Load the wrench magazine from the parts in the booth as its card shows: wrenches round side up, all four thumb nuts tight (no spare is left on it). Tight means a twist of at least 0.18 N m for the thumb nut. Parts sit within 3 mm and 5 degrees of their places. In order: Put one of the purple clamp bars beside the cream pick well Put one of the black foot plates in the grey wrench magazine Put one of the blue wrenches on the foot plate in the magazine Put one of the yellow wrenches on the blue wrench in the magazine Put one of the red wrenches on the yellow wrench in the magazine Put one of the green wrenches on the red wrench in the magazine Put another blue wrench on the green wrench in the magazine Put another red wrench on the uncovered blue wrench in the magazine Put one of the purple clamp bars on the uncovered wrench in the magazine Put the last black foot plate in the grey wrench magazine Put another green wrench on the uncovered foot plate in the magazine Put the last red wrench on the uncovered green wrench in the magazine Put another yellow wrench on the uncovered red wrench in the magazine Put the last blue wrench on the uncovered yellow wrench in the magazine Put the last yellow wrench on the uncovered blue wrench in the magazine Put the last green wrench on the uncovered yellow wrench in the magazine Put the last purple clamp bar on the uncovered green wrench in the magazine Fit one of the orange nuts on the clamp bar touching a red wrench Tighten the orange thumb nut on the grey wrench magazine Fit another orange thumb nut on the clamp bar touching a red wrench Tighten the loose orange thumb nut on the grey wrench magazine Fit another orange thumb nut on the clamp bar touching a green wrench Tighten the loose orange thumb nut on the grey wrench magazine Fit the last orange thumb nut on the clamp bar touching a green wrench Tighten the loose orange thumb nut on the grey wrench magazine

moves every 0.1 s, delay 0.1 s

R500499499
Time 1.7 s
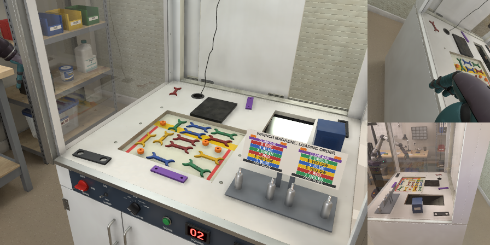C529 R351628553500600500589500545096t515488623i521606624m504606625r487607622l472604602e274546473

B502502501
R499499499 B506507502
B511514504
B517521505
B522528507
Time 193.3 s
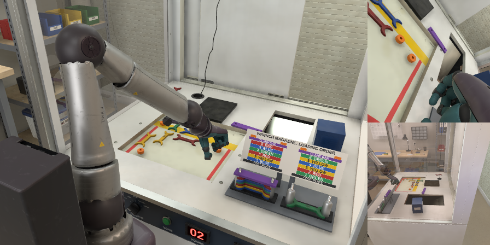C529 R526657470522597491549497587012t518528607i517566607m506543574r490540566l479539559e447551413

R477517559
R478517558500499500500e470534549
R479516559
R479516559
R479516559501500499500
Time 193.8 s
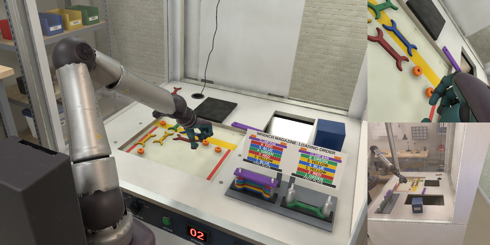C529 R517665497523597490548498588012t518528607i517566607m506543574r490540566l479539559e435564435

R479516557
R480516556500499499500
R482514548
R485511538
R489507525e490525512
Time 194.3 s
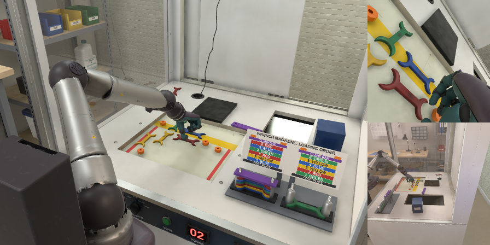C529 R508672522524597490548498588012t518528607i517566607m506543574r490540566l479539559e424584451

hold
R498500504
R500499500501500500500
hold
hold
hold
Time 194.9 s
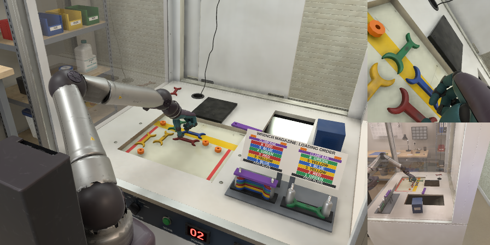C529 R505674529524597490547497588012t518528607i517566607m506543574r490540566l479539559e422590454

hold
R501499498
R502499497
hold
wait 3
R500504500
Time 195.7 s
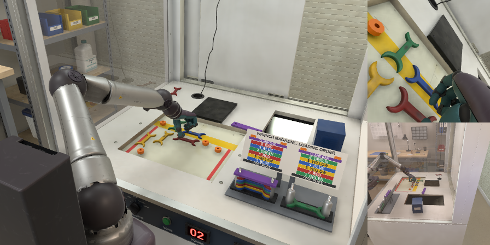C529 R506674528524597490547497588012t518528607i517566607m506543574r490540566l479539559e422590453

R500509501
R500515500
R500518499
R499517498
R499514499
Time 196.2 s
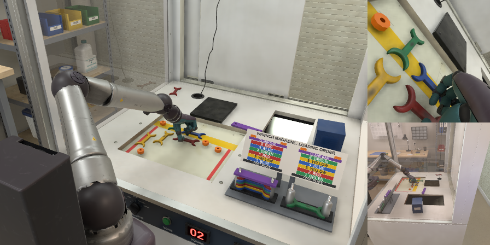C529 R506679529524596490547497588012t518528607i517566607m506543574r490540566l479539559e423591455

R500508499
hold
hold
Rt500505500i500495500
hold
hold
